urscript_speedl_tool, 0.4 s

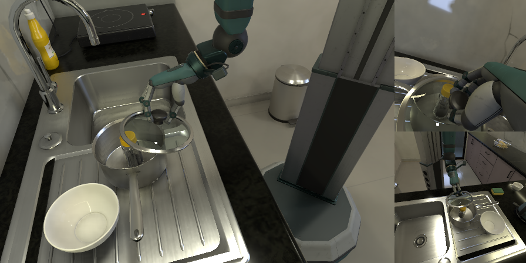R -105 421 478, -27 89 -37, -96 -24 13, 23, tips 14 27 123, 29 64 125, 5 67 124. Camera 1425, -3 70 71, 100 4 0

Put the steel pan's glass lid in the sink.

speedl(in_tool([-0.002, 0.020, -0.059, -0.01, -0.01, 0.04]), a=5)
rq_move(233)
set_thumb([0.004, 0.000, -0.003])
set_index([0.000, 0.000, 0.000])
set_middle([-0.001, -0.002, -0.002])
